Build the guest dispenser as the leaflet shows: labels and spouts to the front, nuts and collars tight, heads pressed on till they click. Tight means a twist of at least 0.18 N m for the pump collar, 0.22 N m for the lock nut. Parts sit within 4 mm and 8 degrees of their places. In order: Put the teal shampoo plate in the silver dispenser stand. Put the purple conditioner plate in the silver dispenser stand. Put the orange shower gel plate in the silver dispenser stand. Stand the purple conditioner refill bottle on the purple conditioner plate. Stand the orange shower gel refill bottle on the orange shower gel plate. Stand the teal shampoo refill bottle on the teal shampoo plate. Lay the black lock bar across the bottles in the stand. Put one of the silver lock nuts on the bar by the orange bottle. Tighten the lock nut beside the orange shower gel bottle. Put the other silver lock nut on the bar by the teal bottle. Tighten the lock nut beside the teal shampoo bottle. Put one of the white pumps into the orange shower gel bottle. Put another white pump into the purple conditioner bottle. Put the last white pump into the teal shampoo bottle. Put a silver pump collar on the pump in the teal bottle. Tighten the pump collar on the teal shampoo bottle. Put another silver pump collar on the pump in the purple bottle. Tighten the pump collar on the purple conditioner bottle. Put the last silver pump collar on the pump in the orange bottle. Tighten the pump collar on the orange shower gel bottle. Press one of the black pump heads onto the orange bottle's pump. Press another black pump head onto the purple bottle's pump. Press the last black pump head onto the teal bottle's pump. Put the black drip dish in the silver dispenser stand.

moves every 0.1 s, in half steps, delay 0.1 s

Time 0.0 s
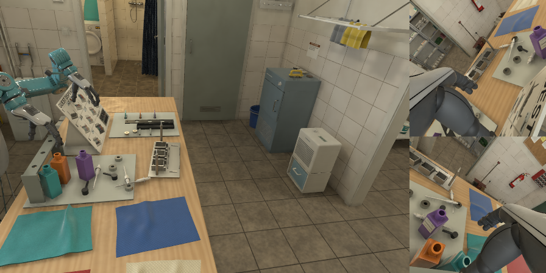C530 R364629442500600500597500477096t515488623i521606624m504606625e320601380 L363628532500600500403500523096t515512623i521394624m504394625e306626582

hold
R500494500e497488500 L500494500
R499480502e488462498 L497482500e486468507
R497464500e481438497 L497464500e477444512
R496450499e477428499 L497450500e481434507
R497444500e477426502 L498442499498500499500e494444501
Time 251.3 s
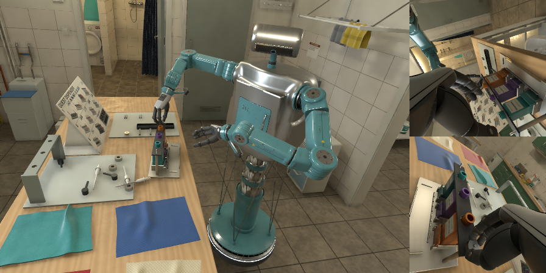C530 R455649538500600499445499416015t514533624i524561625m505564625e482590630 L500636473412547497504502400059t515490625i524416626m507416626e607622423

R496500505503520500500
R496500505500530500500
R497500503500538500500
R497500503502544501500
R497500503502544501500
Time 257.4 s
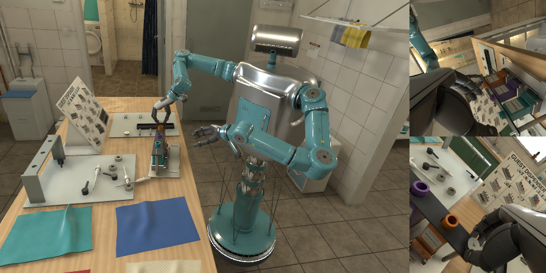C530 R455650539500600500402500480017t516531623i524564625m506562625e474588616 L500636473412547497504502400059t515490625i524416626m507416626e607622423

R501500498500512500500t502529488i498487496m499484492
R500500497500518500500t501522492i499491497m500487494
R500498500500522500500
R500500500500520500500t502525490i498489496m500487494
R500500497500514500500t503527489i497488496m499486494
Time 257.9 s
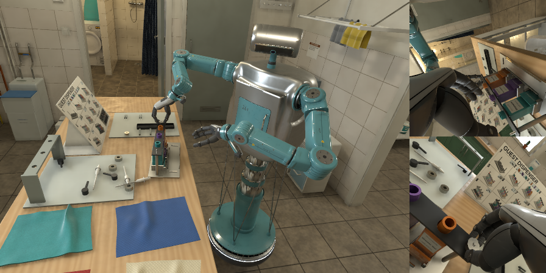C530 R455650539500600500400500494016t515531623i524563624m507561625e473588613 L500636473412547497504502400059t515490625i524416626m507416626e607622423

R498500499500508500500
R500500500t505528488m499485493
Rt506530487i498487495m499484492
hold
hold
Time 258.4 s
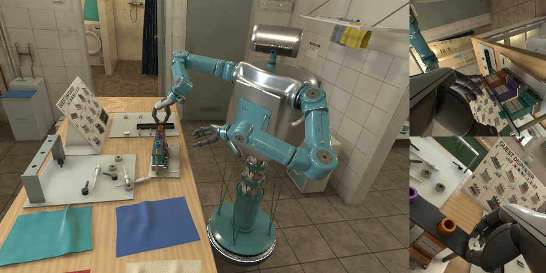C530 R455650538500600500400500499015t514532623i524563624m505561624e472588610 L500636473412547497504502400059t515490625i524416626m507416626e607622423

R499500502500506500500
R497500500500512500500
R497500500500520500500
R499500502500524500500
R499500502500522500500
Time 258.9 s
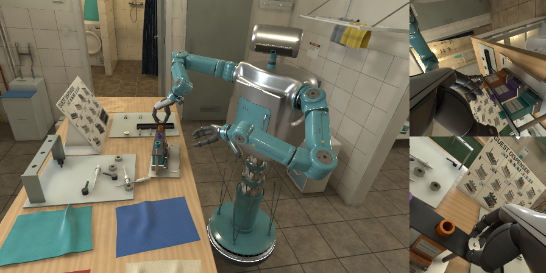C530 R455650538500600500400500509014t513532623i525563624m504560624e471588608 L500636473412547497504502400059t515490625i524416626m507416626e607622423

R499500502500516500500
hold
R499500502502504501500t509529487i496487495
hold
hold
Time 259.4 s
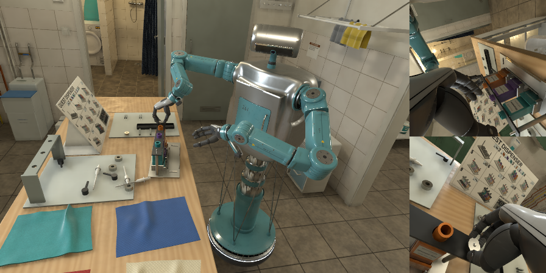C530 R455650538500600500402500518014t511532623i524563624m504560624e470588605 L500636473412547497504502400059t515490625i524416626m507416626e607622423

R499500502500506500500t510530487m501486493e498492496
R498498499498512499500
R498498499500520500500
R498500499500526500500i498485495m500488495
R497500497500524500500
